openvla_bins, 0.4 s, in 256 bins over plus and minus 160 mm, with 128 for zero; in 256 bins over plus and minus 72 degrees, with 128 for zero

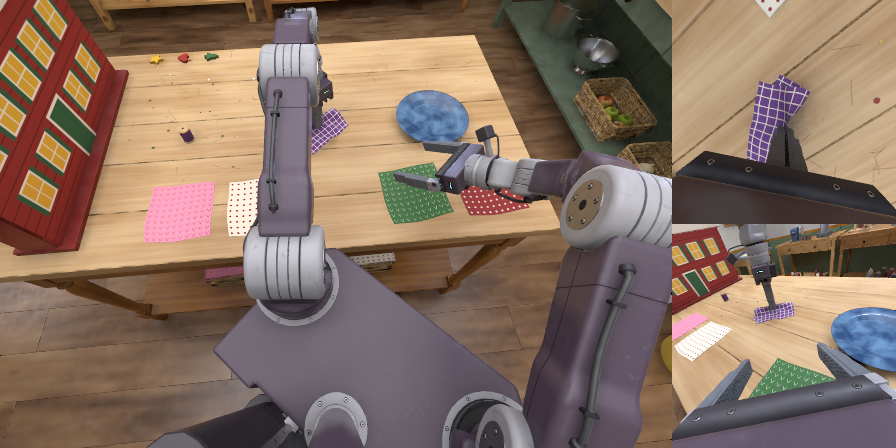R 187 -150 748, -64 -27 72, 66 -67 33, 110. L -55 -288 889, 6 49 87, -71 -59 39, 2. Camera 698, 0 -44 -90

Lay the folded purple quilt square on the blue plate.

128 128 128 128 128 128 254 126 128 130 128 129 128 6
